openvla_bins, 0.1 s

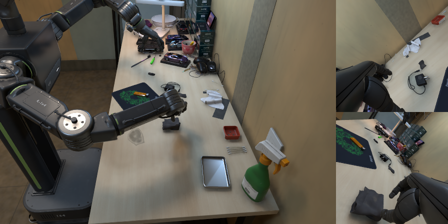R 27 16 942, 3 67 74, 24 -73 65, 15, tips 13 20 104, 13 59 105, 5 37 62, -9 34 56, -18 33 50. L -78 -299 1116, 0 77 64, -100 5 -6, 81, tips 13 10 103, 18 -89 104, 3 -90 105, -11 -90 102, -24 -88 86. Camera 696, 0 -77 -64

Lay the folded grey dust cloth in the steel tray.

127 130 130 128 123 124 49 128 128 128 128 128 128 128 128 128 128 128 128 128 128 128 128 128 128 128 128 128 255 128 128 128 128 128 128 128 128 128 128 128 128 128 128 128
